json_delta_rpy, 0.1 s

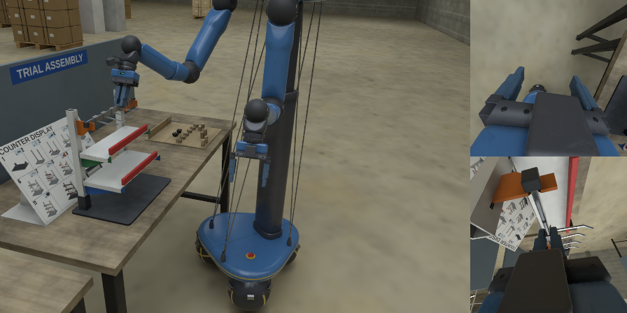R 637 10 1103, 34 32 -88, -70 72 -1, 12. L 378 513 963, 24 25 -94, 77 -64 3, 94. Base. Camera 963 1387 1537, -47 -77 -42, -86 50 4

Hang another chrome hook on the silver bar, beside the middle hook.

{"right": {"grip": 0.34}}
